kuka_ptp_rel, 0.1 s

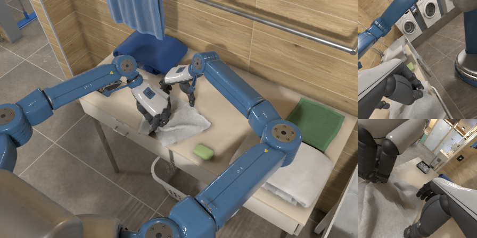R joints 82 61 -82 85 106 -58 -35, 801 -399 927, 1 0 -100, 61 79 1, 109, tips 21 1 177, 30 131 178, 5 132 178, -17 131 173, -39 125 155. L joints 93 -5 -94 60 -50 77 104, 650 -277 962, 0 0 -100, 72 70 0, 0, tips 20 -55 177, 31 -73 179, 5 -72 178, -18 -70 173, -39 -73 155. Torso joints 311. Camera -199 -312 2051, 62 -5 -79, -16 -98 -7

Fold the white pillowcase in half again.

R: PTP_REL {A1 0.09, A2 0.26, A3 -0.05, A4 0.29, A5 -0.34, A6 0.21, A7 1.09}
R: GRIP(92.6)
R: SET_thumb({thumb_x 0.0, thumb_y 2.9, thumb_z 0.0})
R: SET_index({index_x 0.0, index_y -3.4, index_z -0.1})
R: SET_middle({middle_x 0.0, middle_y -3.2, middle_z 0.0})
R: SET_ring({ring_x 0.0, ring_y -4.2, ring_z 0.0})
R: SET_little({little_x -0.4, little_y -3.2, little_z -0.1})
